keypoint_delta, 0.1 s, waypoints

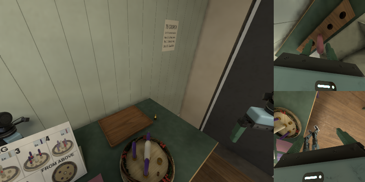R 391 310 212, 0 100 0, 95 0 -30, 110. L -627 541 334, 0 100 -1, 93 0 -35, 44. Base. Head 0 29. Camera 662, 0 48 88, 100 0 0

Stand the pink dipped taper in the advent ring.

R499500500500500499501500503 L500504499501500502501500503 B499500500 E500500
